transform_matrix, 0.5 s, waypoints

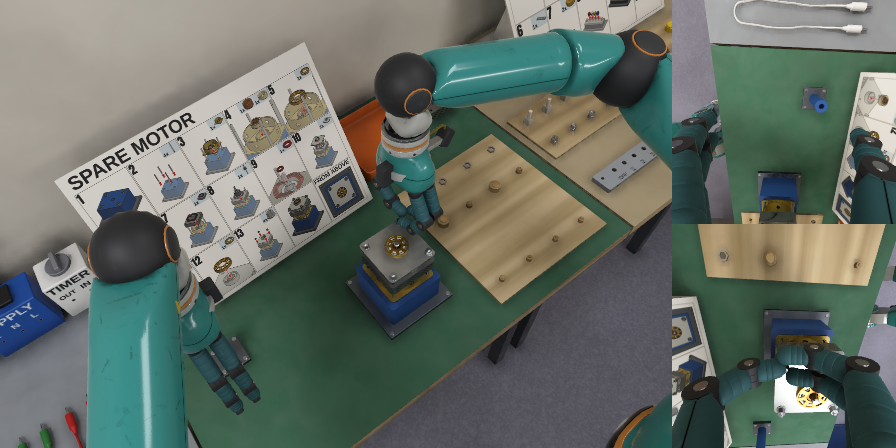R 546 -95 128, -5 8 -100, -99 14 7, 0, tips 0 -7 129, 12 3 129, -12 9 131. L 596 225 172, -1 0 -100, 97 -25 -1, 126, tips 0 76 146, 12 -74 147, -12 -74 147. Base. Camera 277 262 778, 44 -36 -82, -75 -65 -11
right matrix: -0.148 -0.988 -0.053 0.546 -0.986 0.143 0.084 -0.095 -0.075 0.065 -0.995 0.128; gripper: 0.000; thumb: 0.000 -0.007 0.129; index: 0.012 0.003 0.129; middle: -0.012 0.009 0.131
left matrix: 0.252 0.968 -0.005 0.596 0.968 -0.252 0.001 0.225 0.000 -0.005 -1.000 0.172; gripper: 0.126; thumb: 0.000 0.076 0.146; index: 0.012 -0.074 0.147; middle: -0.012 -0.074 0.147
base: 0.000 0.000 0.000

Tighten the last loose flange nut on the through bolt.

right matrix: 0.660 -0.749 -0.054 0.551 -0.744 -0.662 0.087 -0.093 -0.101 -0.018 -0.995 0.128; gripper: 0.008; thumb: 0.000 -0.013 0.130; index: 0.012 0.011 0.130; middle: -0.012 0.013 0.131
left matrix: 0.252 0.968 -0.005 0.596 0.968 -0.252 0.001 0.225 -0.001 -0.005 -1.000 0.172
